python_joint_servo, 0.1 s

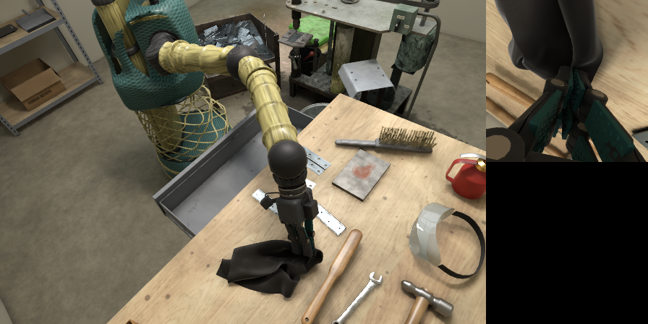R joints 111 37 -95 45 -106 63 131, 538 -1175 949, 9 -52 -85, 60 71 -37, 2. Torso joints 409. Camera 469 -1481 1673, -7 63 -77, 99 -4 -13
arm.servo_j([1.943, 0.652, -1.654, 0.786, -1.845, 1.106, 2.283])
arm.gripper.move(0.002)
torso.move(0.409)

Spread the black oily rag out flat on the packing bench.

arm.servo_j([1.941, 0.655, -1.653, 0.783, -1.845, 1.106, 2.284])
arm.gripper.move(0.030)
